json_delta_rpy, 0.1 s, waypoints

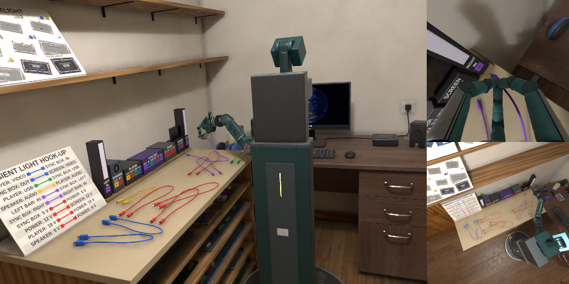R 461 627 921, 34 65 -68, 13 -74 -66, 2, tips 0 -10 152, 8 5 149, -7 4 149. Base. Camera -1503 -302 1426, 89 39 -25, 38 -92 -9

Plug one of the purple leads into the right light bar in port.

{"arm": {"position": {"x": -10.2, "y": 34.9, "z": -1.4}, "rotation": {"roll": 0.1, "pitch": -13.4, "yaw": 9.7}, "grip": 0.00, "thumb": {"thumb_x": 0.0, "thumb_y": 2.5, "thumb_z": -1.1}, "index": {"index_x": -13.8, "index_y": -8.3, "index_z": -9.2}, "middle": {"middle_x": 13.9, "middle_y": -8.4, "middle_z": -9.3}}, "base": {"forward": 1.0, "left": 0.0, "turn_left": 0.0}}
